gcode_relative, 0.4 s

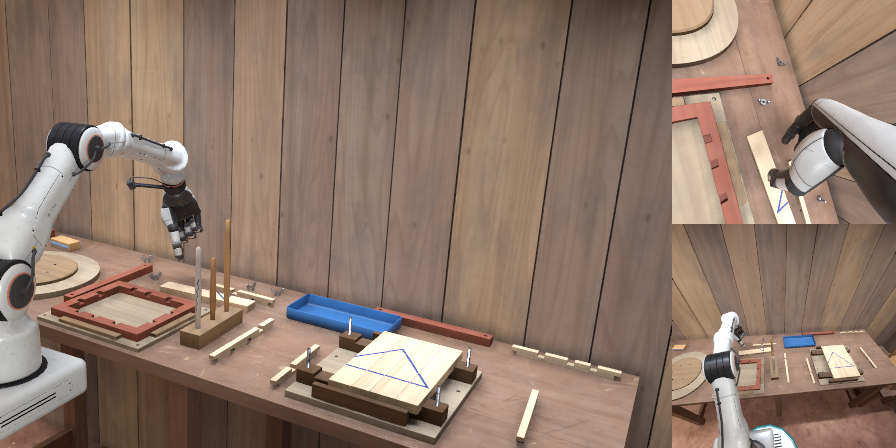R 767 97 127, -19 -33 -93, 79 51 -34, 34, tips 21 28 177, 21 105 178, 9 61 105, -14 57 94, -30 56 85. Base. Camera -838 -1119 790, 88 39 -27, 42 -90 6

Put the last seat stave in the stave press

G91 G1 X-2.2 Y-36.7 Z-15.9 A-2.8 B-9.5 C-11.5 S34.1
